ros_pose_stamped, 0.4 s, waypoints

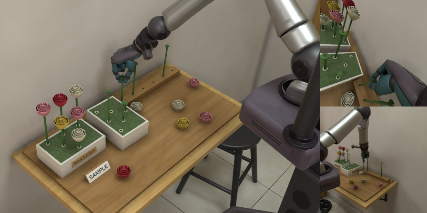R 557 298 912, 0 0 -100, 64 77 0, 0, tips 15 38 124, 16 54 126, 6 44 67, -10 41 60, -21 40 54. Base. Camera -476 985 1848, 58 -49 -65, -59 -80 7
pose: {position: {x: 0.5566, y: 0.2980, z: 0.9124}, orientation: {x: 0.341, y: 0.940, z: -0.001, w: 0.002}}
gripper: {position: 0.0000}
thumb: {thumb_x: 0.0150, thumb_y: 0.0376, thumb_z: 0.1243}
index: {index_x: 0.0162, index_y: 0.0543, index_z: 0.1257}
middle: {middle_x: 0.0065, middle_y: 0.0445, middle_z: 0.0667}
ring: {ring_x: -0.0096, ring_y: 0.0411, ring_z: 0.0596}
little: {little_x: -0.0214, little_y: 0.0405, little_z: 0.0536}
base: {forward: 0.0000, left: 0.0000, turn_left: 0.000}

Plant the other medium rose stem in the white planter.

pose: {position: {x: 0.5524, y: 0.3040, z: 0.9484}, orientation: {x: 0.341, y: 0.940, z: -0.001, w: 0.001}}
gripper: {position: 0.0002}
thumb: {thumb_x: 0.0150, thumb_y: 0.0440, thumb_z: 0.1221}
index: {index_x: 0.0172, index_y: 0.0477, index_z: 0.1236}
middle: {middle_x: 0.0065, middle_y: 0.0439, middle_z: 0.0670}
ring: {ring_x: -0.0097, ring_y: 0.0412, ring_z: 0.0595}
little: {little_x: -0.0210, little_y: 0.0403, little_z: 0.0541}
